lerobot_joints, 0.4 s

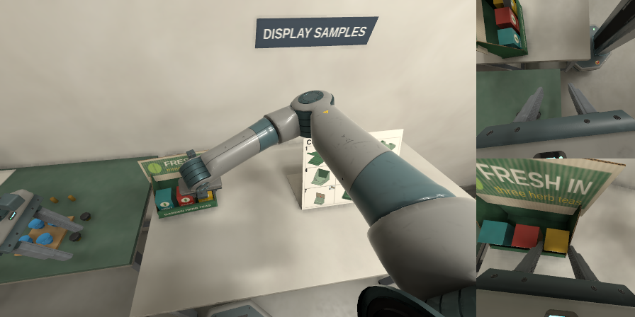R joints 87 11 -110 113 54 -80 109, 556 36 94, 42 2 -91, 3 -100 0, 65. L joints 81 86 -87 130 96 -75 -46, 404 393 181, 2 -26 -96, -100 -5 0, 65. Torso joints 802. Base. Head -11 45. Camera 135 -13 680, 69 -14 -71, -20 -98 0
{"right_j1.pos": 87.2, "right_j2.pos": 10.6, "right_j3.pos": -109.6, "right_j4.pos": 113.4, "right_j5.pos": 54.4, "right_j6.pos": -79.6, "right_j7.pos": 109.1, "right_grip.pos": 51, "left_j1.pos": 80.8, "left_j2.pos": 86.4, "left_j3.pos": -86.7, "left_j4.pos": 129.6, "left_j5.pos": 96.3, "left_j6.pos": -74.8, "left_j7.pos": -45.9, "left_grip.pos": 51, "t1.pos": 802.5, "forward.pos": 0.0, "left.pos": 0.0, "turn_left.pos": 0.0, "pan.pos": -11.4, "tilt.pos": 44.7}

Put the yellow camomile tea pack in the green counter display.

{"right_j1.pos": 93.5, "right_j2.pos": 13.1, "right_j3.pos": -103.8, "right_j4.pos": 117.4, "right_j5.pos": 68.8, "right_j6.pos": -81.2, "right_j7.pos": 105.8, "right_grip.pos": 51, "left_j1.pos": 80.1, "left_j2.pos": 86.3, "left_j3.pos": -86.6, "left_j4.pos": 129.6, "left_j5.pos": 95.9, "left_j6.pos": -74.3, "left_j7.pos": -45.9, "left_grip.pos": 51, "t1.pos": 806.2, "forward.pos": 0.0, "left.pos": -0.2, "turn_left.pos": 0.0, "pan.pos": -11.3, "tilt.pos": 44.7}
